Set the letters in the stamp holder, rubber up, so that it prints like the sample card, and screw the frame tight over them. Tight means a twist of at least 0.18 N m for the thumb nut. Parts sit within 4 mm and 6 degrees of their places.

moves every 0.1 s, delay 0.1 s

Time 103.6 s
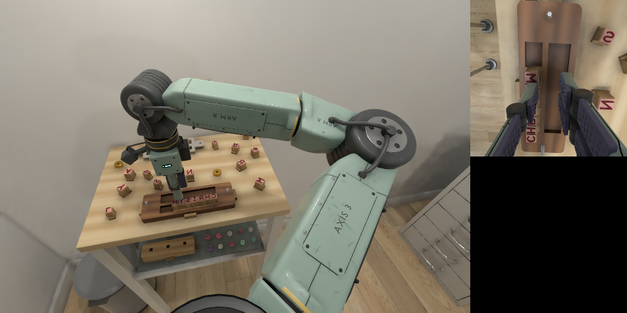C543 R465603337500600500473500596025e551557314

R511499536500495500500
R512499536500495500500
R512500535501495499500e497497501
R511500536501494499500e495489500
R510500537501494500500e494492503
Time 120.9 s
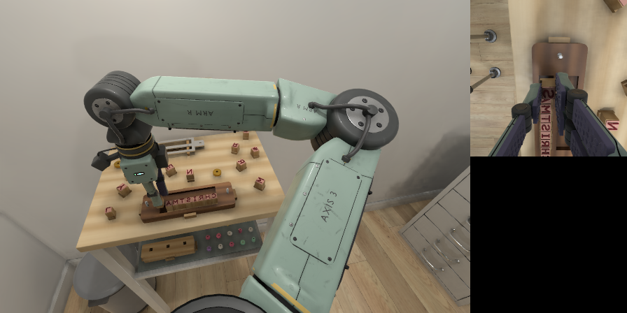C543 R452603325499600500480500598016e542550317

R501508499
R501505499
R500502500
hold
hold
hold
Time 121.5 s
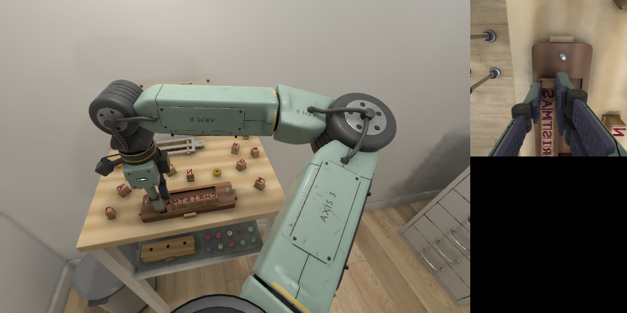C543 R453605324499600500480500598016e543551317

hold
R501501499
hold
R502501499
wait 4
R500501501
R500502501
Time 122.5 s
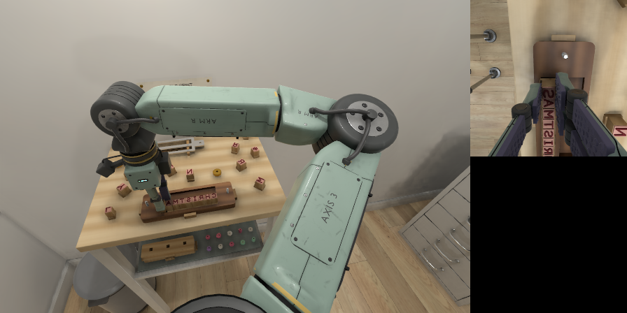C543 R453606324499600500480500598016e543551317

R500502500
R500502500
R500502500
R500502500
hold
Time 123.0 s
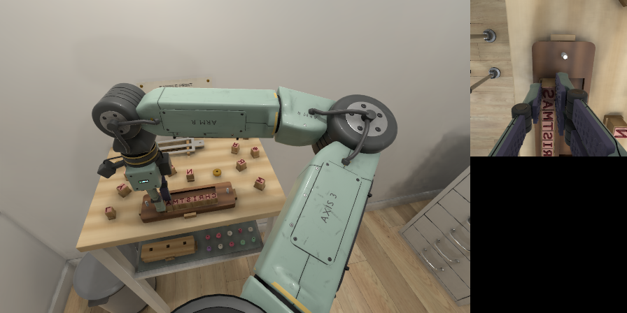C543 R453607324499600500480500598016e543552317

R500501500
hold
hold
hold
R500500500500500500515
R500500500500500500505
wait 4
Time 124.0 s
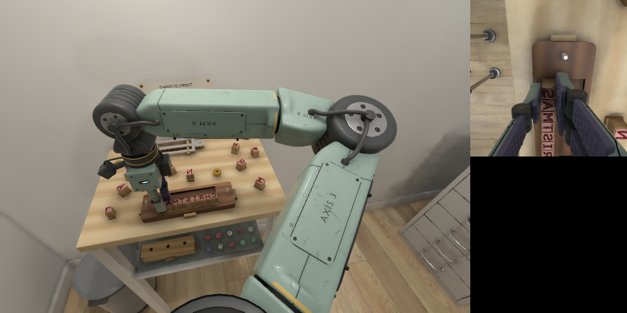C543 R453607324499600500480500598019e543552317

hold
hold
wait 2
R501496500
R502493502500501500504
R508492510500501501500
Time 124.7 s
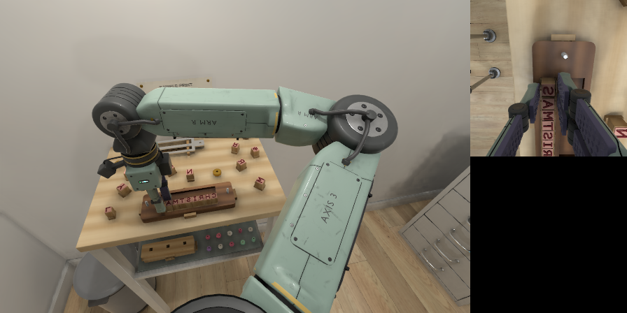C543 R454606325499600500480500598021e544551317

R514493519499502502500
R519495526499502503500
R523497530500503503500
R525499533500503502500
R524499533500503502500
